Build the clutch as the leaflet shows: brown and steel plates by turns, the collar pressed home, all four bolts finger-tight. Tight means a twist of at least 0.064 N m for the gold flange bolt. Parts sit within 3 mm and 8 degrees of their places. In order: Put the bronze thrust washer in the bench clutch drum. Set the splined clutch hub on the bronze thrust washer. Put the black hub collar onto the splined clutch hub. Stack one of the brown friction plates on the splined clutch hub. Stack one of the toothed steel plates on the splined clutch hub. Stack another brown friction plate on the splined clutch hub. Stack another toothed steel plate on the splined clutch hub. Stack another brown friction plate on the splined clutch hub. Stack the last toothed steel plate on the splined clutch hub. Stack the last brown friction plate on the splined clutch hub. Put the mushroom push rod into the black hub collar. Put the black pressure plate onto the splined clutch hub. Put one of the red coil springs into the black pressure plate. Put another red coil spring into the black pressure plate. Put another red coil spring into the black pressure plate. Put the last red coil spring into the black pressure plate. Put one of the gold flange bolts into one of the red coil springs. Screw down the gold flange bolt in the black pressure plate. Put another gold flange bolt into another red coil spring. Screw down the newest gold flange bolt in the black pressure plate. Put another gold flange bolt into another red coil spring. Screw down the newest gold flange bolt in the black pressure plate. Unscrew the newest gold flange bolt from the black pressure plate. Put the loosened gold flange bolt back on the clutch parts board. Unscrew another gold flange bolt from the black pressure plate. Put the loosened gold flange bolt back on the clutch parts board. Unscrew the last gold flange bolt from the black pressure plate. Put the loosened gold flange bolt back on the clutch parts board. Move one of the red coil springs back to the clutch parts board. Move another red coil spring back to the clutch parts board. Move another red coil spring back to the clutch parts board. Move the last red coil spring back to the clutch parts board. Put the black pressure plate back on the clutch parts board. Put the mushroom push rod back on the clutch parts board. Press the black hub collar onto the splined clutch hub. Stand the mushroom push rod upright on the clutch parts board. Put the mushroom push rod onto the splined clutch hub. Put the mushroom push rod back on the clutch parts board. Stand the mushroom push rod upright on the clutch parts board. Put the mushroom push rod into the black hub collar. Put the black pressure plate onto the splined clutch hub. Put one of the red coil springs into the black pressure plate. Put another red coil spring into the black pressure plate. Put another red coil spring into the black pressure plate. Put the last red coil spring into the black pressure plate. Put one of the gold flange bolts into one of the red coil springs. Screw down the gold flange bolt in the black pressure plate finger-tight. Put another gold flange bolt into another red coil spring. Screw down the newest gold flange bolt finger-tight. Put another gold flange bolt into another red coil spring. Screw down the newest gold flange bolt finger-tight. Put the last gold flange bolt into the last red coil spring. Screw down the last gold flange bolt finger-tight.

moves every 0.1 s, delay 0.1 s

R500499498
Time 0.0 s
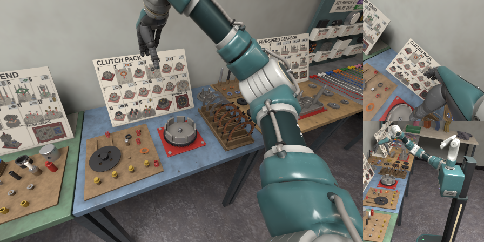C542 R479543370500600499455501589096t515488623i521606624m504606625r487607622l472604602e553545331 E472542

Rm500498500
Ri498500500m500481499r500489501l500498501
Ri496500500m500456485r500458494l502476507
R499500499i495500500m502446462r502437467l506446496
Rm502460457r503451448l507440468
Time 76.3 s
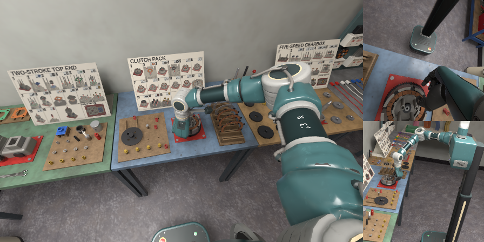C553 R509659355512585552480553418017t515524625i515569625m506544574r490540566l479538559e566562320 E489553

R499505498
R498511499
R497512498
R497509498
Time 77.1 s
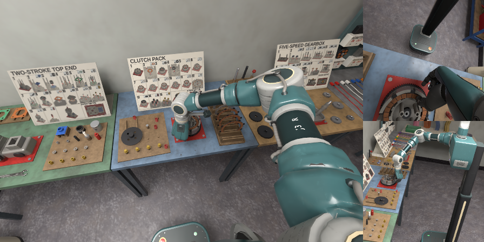C553 R509664354512585552480553418017t515524625i515569625m506544574r490540566l479538559e564565320 E489553

hold
R499500499
R499501499
R499501499
R499501499
R499501499
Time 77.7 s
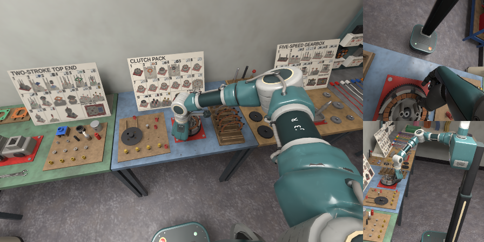C553 R509665355512585552480553418017t515524625i515569625m506544574r490540566l479538559e564566320 E489553

R500502499
hold
R500501499
R499501499
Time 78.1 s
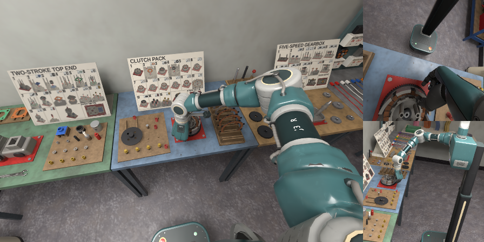C553 R509665355512585552480553418017t515524625i515569625m506544574r490540566l479538559e564566320 E489553

R499502499
hold
hold
hold
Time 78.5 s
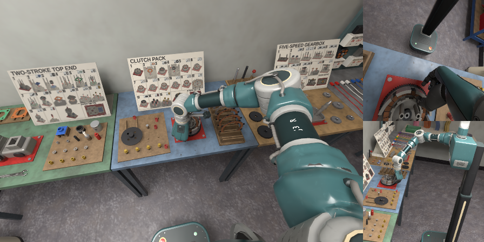C553 R509666355512585552480553418017t515524625i515569625m506544574r490540566l479538559e564567320 E489553

R499500498
R499502497
R500503496
R500502497
hold
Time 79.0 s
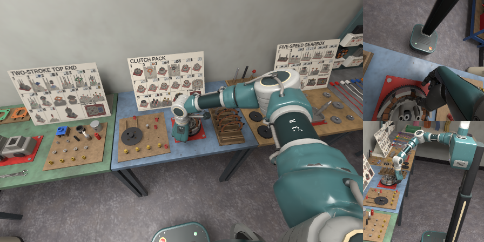C553 R509667354512585552480553418018t514523625i515569625m506544574r490540566l479538559e564567320 E489553

R499499498
R499494498
R499487498t501502499
R499480499
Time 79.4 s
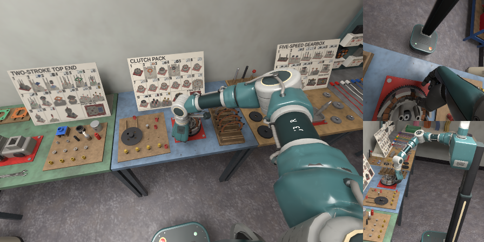C553 R509666354512585552480553418018t515523625i515569625m506544574r490540566l479538559e564567320 E489553

R500477499
R500484499
Rt500499500
hold
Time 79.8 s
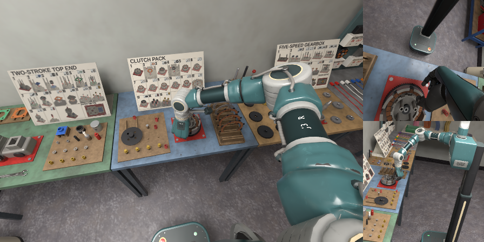C553 R509659354512585552480553418017t515525624i515569625m506544574r490540566l479538559e566563320 E489553

hold
R500485500502512503500t500501500i500497500e507491499
R502471501504524507500t500504500i500495500e518483496
R506469504504529509500i500495500e524483493
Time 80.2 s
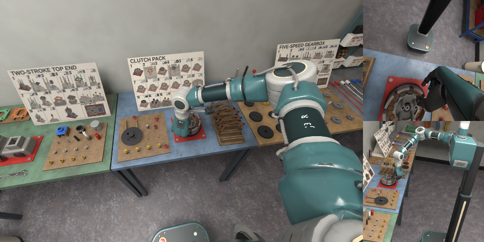C553 R510652354517584552464554424015t515526624i515567625m506544574r490540566l479538559e570558319 E489553

R510477507504529509500
R513484511504529508500t500503501
R516489514504529508500t500503500i500495499l500501500
R519492515505529509500t501514496i502484495m500500498r500501498l500501498
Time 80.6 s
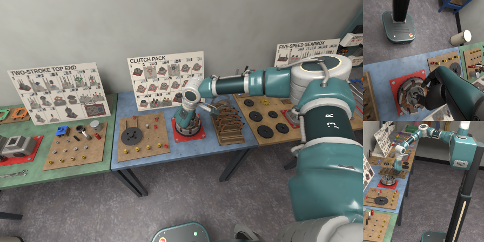C553 R516645359528584547429551451009t515530624i515563625m506544574r490540566l479539559e580555315 E489553

R521494515505529509500t500503499i500497499m499500500r499500500l500501500
R521495516504529508500t499497501i499506502m500500501r500500501l500500501e517499490
R521495517504528508500e516498490
R521495517505528508500i499505501e514500491
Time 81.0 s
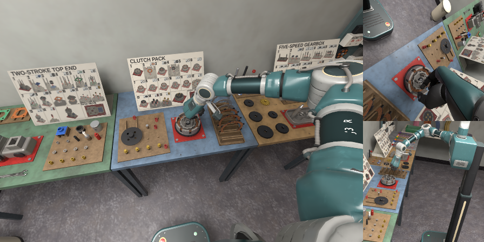C553 R524643365536585539412544485005t515532624i516560625m506544574r490540566l479539559e586556311 E489553

R522496516505529508500e516502489
R522494516505529508500e514501490
R522494516505529508500
R521494517505529508500
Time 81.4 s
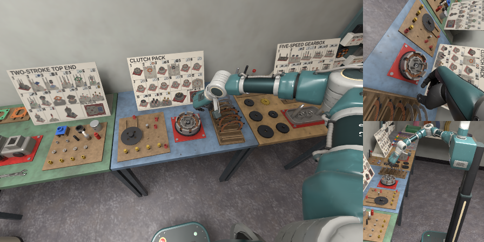C553 R535640373540587527411531532008t515530624i515563625m506544575r490540566l479539560e594555306 E489553

R522495517505528509500
R522495517505528509500
R523495516504529508500
R521495516504529508500e502503498
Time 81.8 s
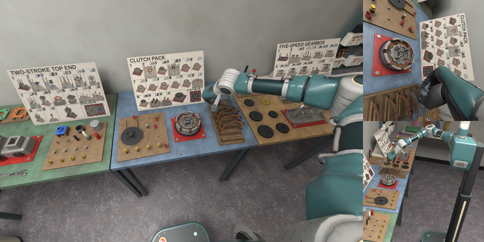C553 R545638381538591515429518569008t515530624i515563625m506544575r490540566l479539560e597557303 E489553

R522496516505529508500
R520498514505529508500
R519501512505529508500
R515506510505529508500
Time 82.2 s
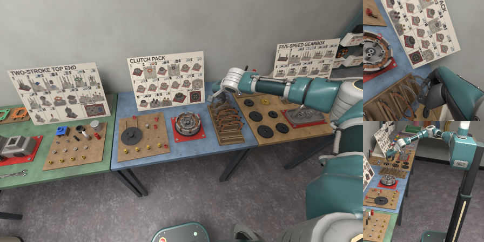C553 R554638387531595506464506593008t515530624i515563625m506544575r490540566l479539560e598560302 E489553

R512510507505527508500
R506507502503516505500
R502502499501506501500
hold
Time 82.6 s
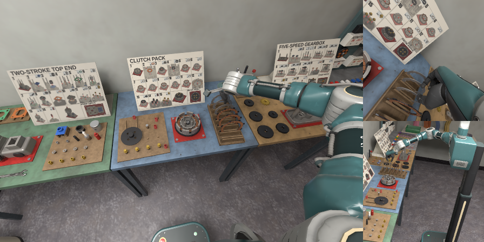C553 R558642389525597503489500599008t515530624i515563625m506544575r490540566l479539560e597563302 E489553

hold
hold
hold
R502512498e498502501
R505523498500499501500
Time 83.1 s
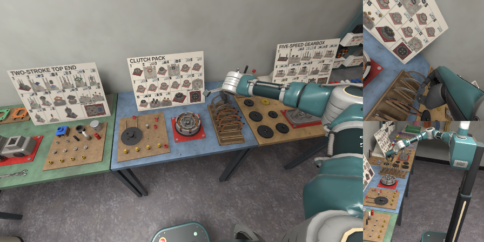C553 R558642389526597503489500599008t515530624i515563625m506544575r490540566l479539560e597563302 E489553

R505524499
R503516500
R501508499
hold
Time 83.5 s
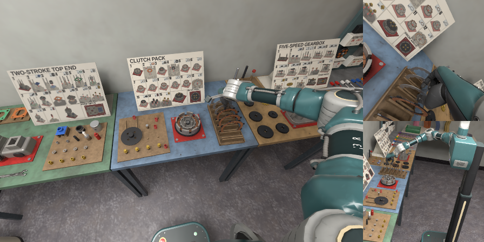C553 R560651389525597503488500599008t515530624i515563625m506544575r490540566l479539560e596567303 E489553

hold
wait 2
Rt500506500i500496500
hold
Ri500495500
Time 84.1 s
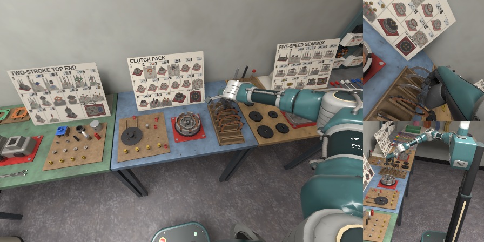C553 R560651389525597503488500599005t515533625i515561625m506544575r490540566l479539560e596567303 E489553

Rt500505500i500495500
Rt500505500i500495500
Rt500505500i500495500
Rt500505500i500495500
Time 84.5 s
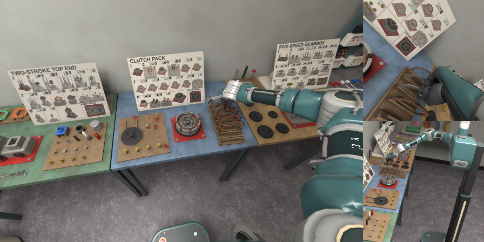C553 R560651389525597503488500599000t515539625i516555626m506544575r490540566l479539560e596567303 E489553

Rt501504499i501496499m500500499r500500499
Rt501507497i501492497m500500497r500500497l500500498
Rt501510496i502490496l501500497
Rm500500497r500500497
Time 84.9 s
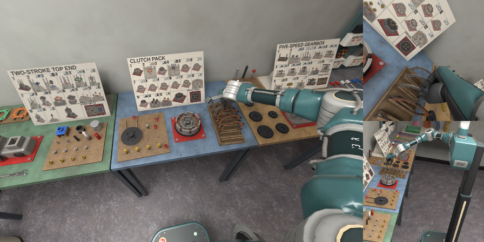C553 R560651389525597503488500599000t515541624i516553626m506544573r490540564l479539559e596567303 E489553

Rt501511496i502490496m500500497r500500497l501500497
Rm500500497r500500497
Rm500500497r500500497l500500498
Rt501510497m500500497r500500497l500500498
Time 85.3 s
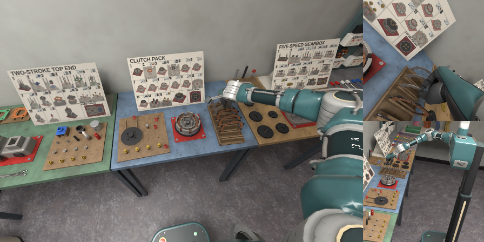C553 R560652389525597503488500599000t515541624i517553625m506544569r490540561l479539556e596567303 E489553

R499492498
R499479498m500500497r500501498l500501498
R498464498
R497453497500498498500m500500497r499501498l500501498e509479495
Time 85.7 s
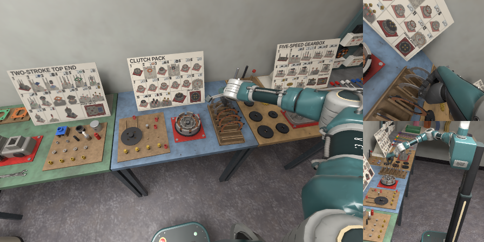C553 R560646388525597503488500599000t515541624i517553625m507544565r491540558l479540553e598564301 E489553

R493452495500492493500e507479496
R487458491501485488500e504482498
R482471488501481485500m500501499r500502499l500501499e500487501
R481484488500478483500e498489503
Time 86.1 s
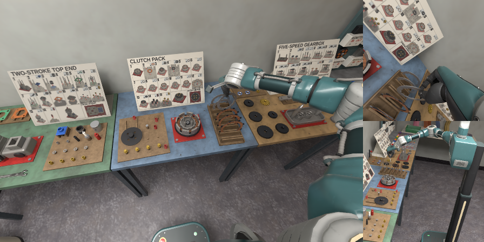C553 R557628386536593509473501596000t515541624i517553625m507544563r490541557l478541551e600557300 E489553

R480494487500477482500
R480498486501477482500
R481500486501477482500
R481502486500477482500
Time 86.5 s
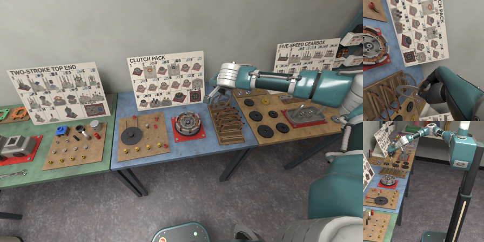C553 R549624382553581525444512582000t515541624i517553625m507545563r490543556l478542551e599553302 E489553

R481502486501477482500
R481502486501476482500
R482503486501477482500e494496506
R483504486501477482500
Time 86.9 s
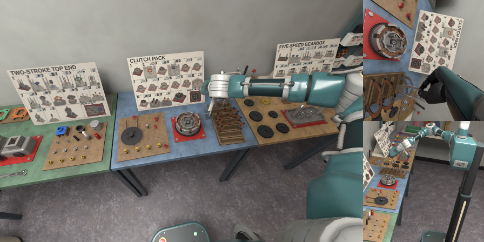C553 R542624378561565546424530558000t515541624i517553625m507545563r490543556l478542551e596552304 E489553

R483505486501477482500
R483506486500477482500
R483507486500477482500
R483508486501477482500
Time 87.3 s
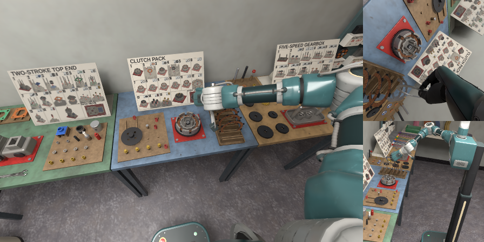C553 R535627373556549567420551530000t515541624i517553625m507545563r490543556l478542551e593552307 E489553

R484509487501477482500e490496507
R484510487501477482500e492501506
R485510487501477482500e494506504
R485510486501477482500
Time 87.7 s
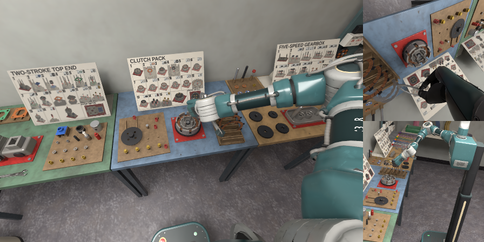C553 R528630369543536583428569507000t515541624i517553625m507545563r490543556l478542551e590551309 E489553

R485510487501477482500
R485510488501476482500
R486512488500476482500
R487513489500477482500t502511496
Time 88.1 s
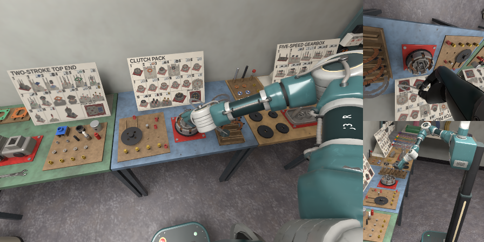C553 R520635364516526595454587484000t515541624i517553625m507545563r490543556l478542551e584550313 E489553

R488518491501478482500
R491525492501478482500
R494529494501482486500
R496529497500489492500e523558484
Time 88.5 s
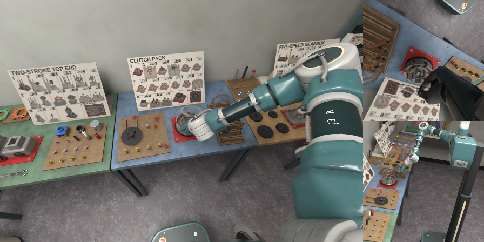C553 R515644361490525596486596474000t515541624i517553625m507545563r490543556l478542551e576552317 E489553

R498523498500495496500e531560479
R507512499
R500501499
hold
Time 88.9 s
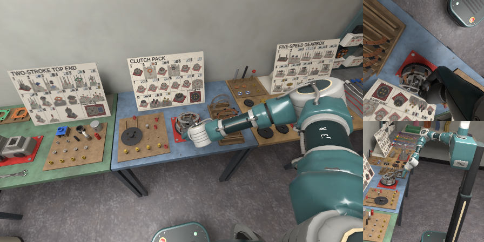C553 R514652360484525596493596474000t515541624i517553625m507545563r490543556l478542551e583567312 E489553

hold
hold
hold
hold
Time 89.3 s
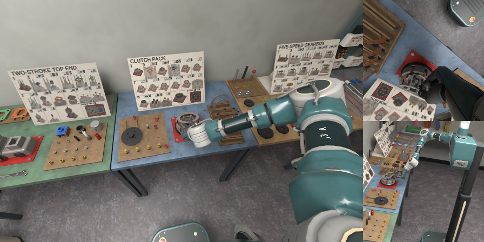C553 R514652360485525596493596474000t515541624i517553625m507545563r490543556l478542551e584567312 E489553

R500502499498499502500
R501505500497499504500
R502506500497499504500
R501506500497499503500
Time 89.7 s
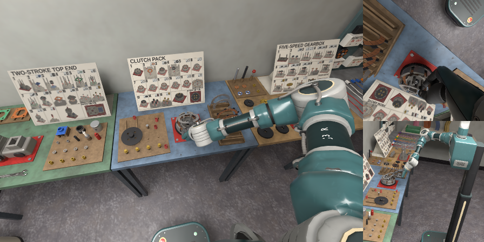C553 R515654361483527595490595471000t515541624i517553625m507545563r490543556l478542551e585567311 E489553

R500506499498499502500
R499507499
R499507500t503511496i501491497
R499506500
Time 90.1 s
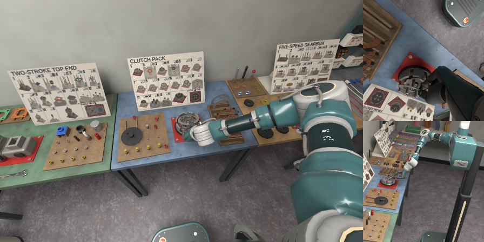C553 R515657361481529594487594468000t515541624i517553625m507545563r490543556l478542551e585569310 E489553

R499504499
hold
hold
hold
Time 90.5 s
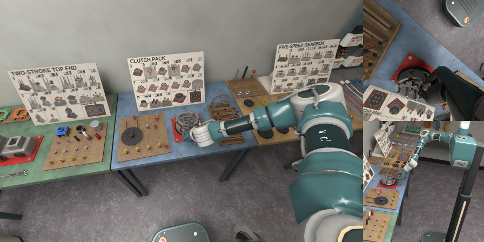C553 R515659361481529594487594468000t515541624i516553626m507545563r490543556l478542551e585570310 E489553

R499498499t502505498i501495498
R500498495t499500500i500499500
R504499476t500499500i500501500
R506499458t500499500i500502500
R506490462t500497500i499503500m500500501r500500501l500500501
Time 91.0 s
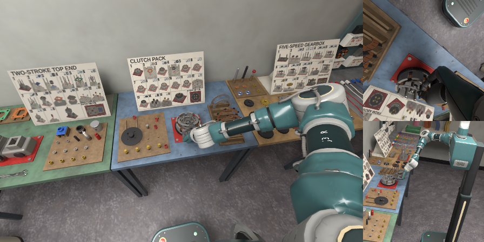C553 R516659354481529594487594468000t515540624i517554626m507545563r490543556l478542551e589571307 E489553

R503483478t500496500i499504500m500499505r500500503l500499504
R500487493m500499504r500499503l500499503
Rm500499507r500498506l501498505
R499499500m500500504r500499504l500499503
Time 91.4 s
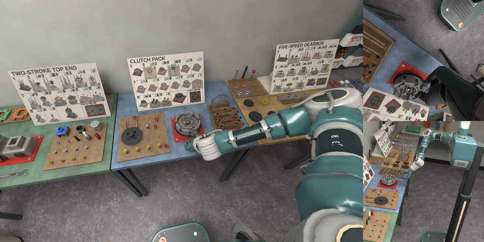C553 R517654347481529594487594468000t515536624i516558626m507544567r490542559l478541554e592569306 E489553

Rm500501504r500500504l500500503
R500497498500502501500t500497500i500502500m500500502r500500502l500500502
R499486499500510507500t500494500i499505500m500500502r500500502
R499476499500519513500m500500502r500500502l501500501
